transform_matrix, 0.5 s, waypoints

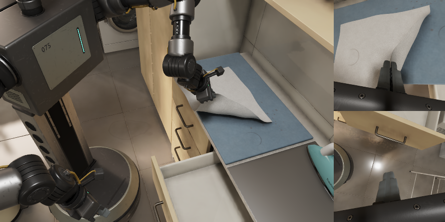R 460 -311 941, 36 24 -90, 91 -30 28, 0. L 579 258 981, 29 55 -78, 50 -78 -37, 2. Camera 764 -510 1715, -31 61 -73, 89 45 0
right matrix: 0.203 0.911 0.359 0.460 0.925 -0.299 0.235 -0.311 0.322 0.284 -0.903 0.941; gripper: 0.000
left matrix: 0.818 0.500 0.285 0.579 0.287 -0.783 0.552 0.258 0.499 -0.369 -0.784 0.981; gripper: 0.002

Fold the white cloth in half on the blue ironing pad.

right matrix: 0.203 0.911 0.359 0.460 0.925 -0.299 0.235 -0.311 0.321 0.285 -0.903 0.941; gripper: 0.001
left matrix: 0.590 0.768 0.249 0.533 0.575 -0.617 0.538 0.304 0.567 -0.174 -0.805 0.991; gripper: 0.000
